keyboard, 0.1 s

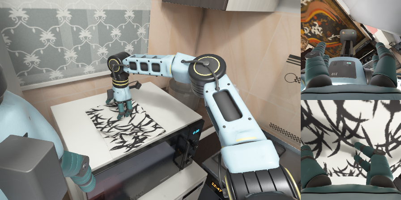R -89 441 592, 0 100 0, 59 0 -81, 91, tips 19 -92 115, 19 15 130, -19 15 130, -19 -92 115. L -82 176 51, 0 100 0, 16 0 99, 112, tips 19 66 131, 19 -66 131, -19 -66 131, -19 66 131. Camera 458, 4 53 85, 100 -7 0

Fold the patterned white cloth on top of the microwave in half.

R> d7 s9 z2
